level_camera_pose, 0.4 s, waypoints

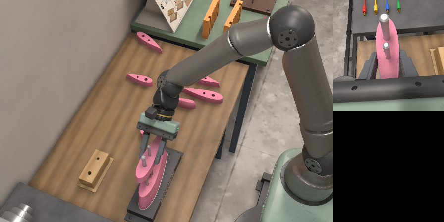R -64 998 555, -28 71 -65, -92 -1 39, 38. Base. Camera 1985, -1 81 58, 100 2 0
R484750389472571435408499539038 B500500500

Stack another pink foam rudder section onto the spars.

R484762389472571435408499539028
